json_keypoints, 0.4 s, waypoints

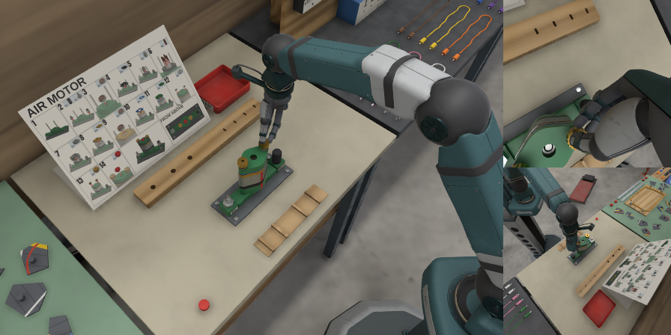R 461 -409 169, 26 54 -80, -35 -72 -60, 6, tips 16 38 124, 22 58 125, 4 60 124. Base. Camera 514 238 964, -2 -58 -82, -100 3 0
{"arm": {"points": [429.9, -474.2, 265.2, 465.8, -399.6, 177.3, 456.6, -418.5, 161.5], "thumb": [15.5, 38.0, 123.7], "index": [21.7, 58.4, 124.8], "middle": [4.0, 60.3, 124.2]}, "base": [0.0, 0.0, 0.000]}

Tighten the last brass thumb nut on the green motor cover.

{"arm": {"points": [383.9, -416.7, 264.3, 462.7, -401.3, 174.5, 447.0, -404.4, 162.5], "thumb": [16.2, 41.7, 122.6], "index": [21.2, 55.1, 123.8], "middle": [4.0, 59.4, 123.9]}}
